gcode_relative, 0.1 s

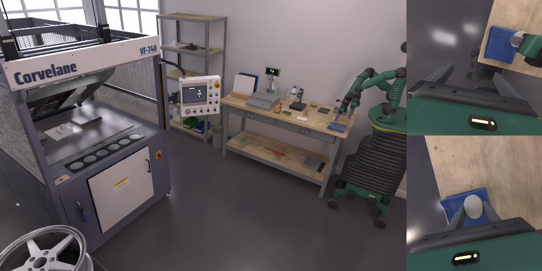R 453 47 88, 21 0 -98, 0 -100 0, 49. L 330 204 223, 0 0 -100, 0 -100 0, 110. Base. Camera 164 2800 1276, 50 -70 -50, -81 -58 0

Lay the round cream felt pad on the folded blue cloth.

T1 G91 G1 X0.5 Y0.3 Z-8.1 A0.0 B0.0 C0.0 S45.0
